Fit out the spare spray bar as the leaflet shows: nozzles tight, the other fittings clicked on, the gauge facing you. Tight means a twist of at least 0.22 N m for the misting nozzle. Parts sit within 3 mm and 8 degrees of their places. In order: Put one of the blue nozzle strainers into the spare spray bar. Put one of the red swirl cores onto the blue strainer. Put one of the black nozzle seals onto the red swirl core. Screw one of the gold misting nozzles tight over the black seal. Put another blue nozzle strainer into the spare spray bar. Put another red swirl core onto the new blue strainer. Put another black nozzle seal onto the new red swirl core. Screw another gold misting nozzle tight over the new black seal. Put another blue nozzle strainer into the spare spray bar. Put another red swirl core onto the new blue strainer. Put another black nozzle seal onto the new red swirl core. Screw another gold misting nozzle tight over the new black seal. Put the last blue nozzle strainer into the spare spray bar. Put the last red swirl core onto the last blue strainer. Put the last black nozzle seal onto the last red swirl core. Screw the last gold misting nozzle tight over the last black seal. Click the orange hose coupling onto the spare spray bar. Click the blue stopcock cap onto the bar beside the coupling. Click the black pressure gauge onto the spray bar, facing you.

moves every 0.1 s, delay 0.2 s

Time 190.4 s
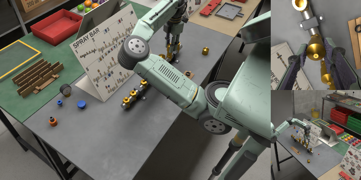C548 R538678483500600500556500417033e491627406

R500505500
R500505500
hold
R500500500
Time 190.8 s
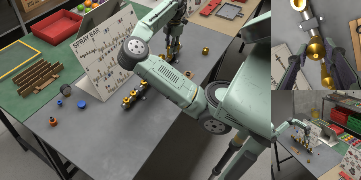C548 R538680483500600500556500417033e491627407

hold
hold
hold
hold
R500498501500522500500
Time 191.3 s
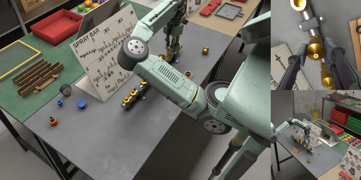C548 R538680483500600500556500417033e491628407

R500497501500543500500e497513505
R500497501500551500500
R500497500500553500490e496515505
R500497500500553500500
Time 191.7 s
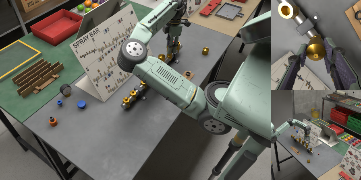C548 R538680484500600500510500400033e490632408

R500497500500553500500e498513505
R500497500500553500500
R500497500500552500500e500502501
R501497500500552500500e501495499
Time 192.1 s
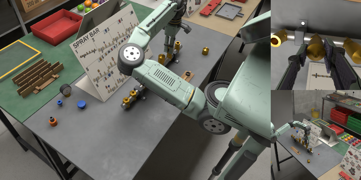C548 R538680484500600500436500423032e489639411

R502497500500553500500
R502497500500552500500e500499500
R502497499500553500500e501495499
R501497499500553500500e500500500
